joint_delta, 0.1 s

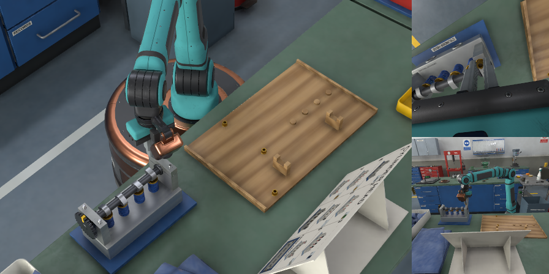R joints 72 6 87 0 87 -40, 266 -623 171, 0 0 -100, 53 85 0, 12. Camera 888 -1550 1533, -29 57 -77, 90 43 -2

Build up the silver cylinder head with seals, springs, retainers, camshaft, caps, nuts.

R500499504500497885488
